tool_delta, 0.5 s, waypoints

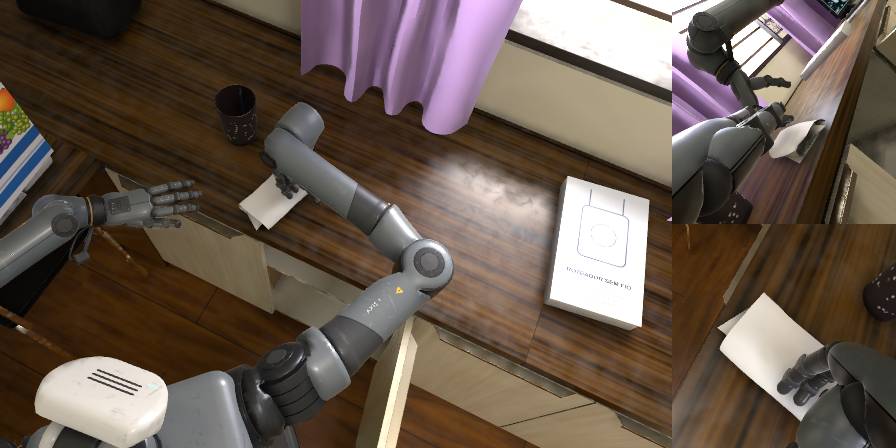R -17 1042 572, 43 83 -35, -64 56 52, 73, tips 16 2 123, 28 91 125, 6 91 124, -17 92 121. L -323 1065 520, 37 87 31, -88 44 -18, 28, tips 58 -103 74, 33 -142 96, 6 -153 101, -22 -144 97. Camera 1883, 5 90 43, 100 -5 0

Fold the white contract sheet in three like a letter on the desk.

R486505525500501503501t500500500i500500500m500500500r500500500 L500500500500500500499t500500499i500500500m500500500
